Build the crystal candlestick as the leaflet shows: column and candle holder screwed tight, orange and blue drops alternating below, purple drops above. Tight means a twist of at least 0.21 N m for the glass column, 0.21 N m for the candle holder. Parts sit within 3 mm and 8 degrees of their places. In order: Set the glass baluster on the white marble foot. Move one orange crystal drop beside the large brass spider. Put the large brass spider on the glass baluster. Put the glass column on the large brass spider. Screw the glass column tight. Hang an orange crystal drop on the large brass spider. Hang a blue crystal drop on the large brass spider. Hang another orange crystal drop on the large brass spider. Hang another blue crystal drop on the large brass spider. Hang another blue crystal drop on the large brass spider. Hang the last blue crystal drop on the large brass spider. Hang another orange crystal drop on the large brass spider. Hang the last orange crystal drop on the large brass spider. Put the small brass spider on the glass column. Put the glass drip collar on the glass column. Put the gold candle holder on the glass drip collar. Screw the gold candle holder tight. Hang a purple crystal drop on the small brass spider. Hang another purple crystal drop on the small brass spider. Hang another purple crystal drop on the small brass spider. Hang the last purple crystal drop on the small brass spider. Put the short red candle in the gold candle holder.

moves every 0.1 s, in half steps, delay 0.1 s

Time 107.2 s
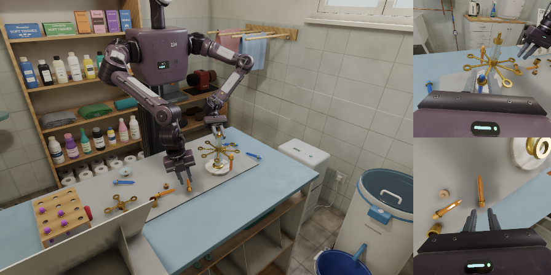C530 R482661442522597505596477517025e412562484 L519646503524534409403499475025e555583609

hold
R501510504
R505522505
R508536506
R510544506500502502500 L500498502
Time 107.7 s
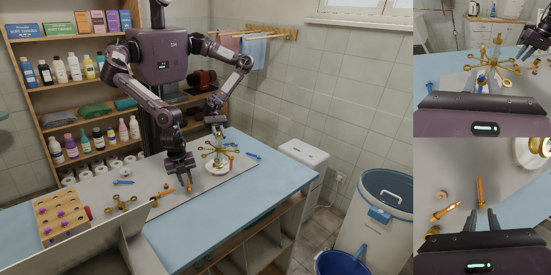C530 R483665442522597505596477517025e414564484 L519646503524534409403499475025e555583609

R508538506
R508524506
R503514503
R498506500
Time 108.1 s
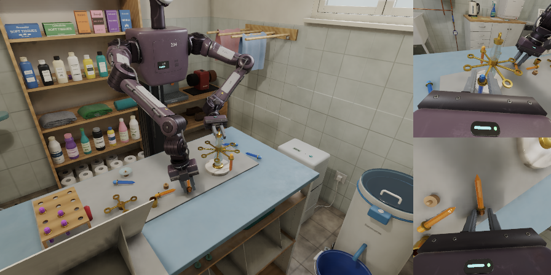C530 R485673443521598505596478516025e419570486 L519646503524534409403499475025e555583609

R498502502
hold
hold
R497498503500500498482
